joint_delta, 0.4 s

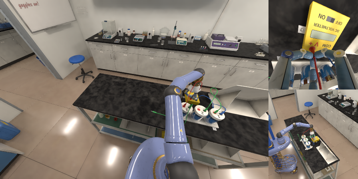R joints -14 75 -76 58 57 81 65, 630 -202 64, -8 -23 -97, -25 -94 24, 6, tips 0 -9 130, 10 6 132, -10 5 132. Torso joints 530. Base. Head 15 47. Camera 16 172 704, 66 18 -73, 26 -97 0

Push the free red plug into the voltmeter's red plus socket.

R499495500499496505501505t500497500i503502500m498502500 B500500500 E500500
